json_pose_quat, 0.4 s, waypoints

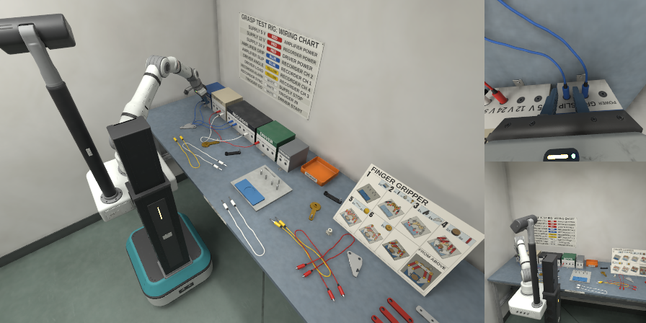R 475 -612 66, 1 -35 -94, 100 4 0, 28. Base. Camera -1013 105 1015, 60 -42 -68, -56 -83 1
{"arm": {"position": [0.475, -0.612, 0.066], "rotation": [0.126, 0.683, 0.708, -0.125], "gripper": 0.028}, "base": [0.000, 0.000, 0.000]}

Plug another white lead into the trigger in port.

{"arm": {"position": [0.386, -0.554, 0.138], "rotation": [0.114, 0.760, 0.625, -0.137]}}
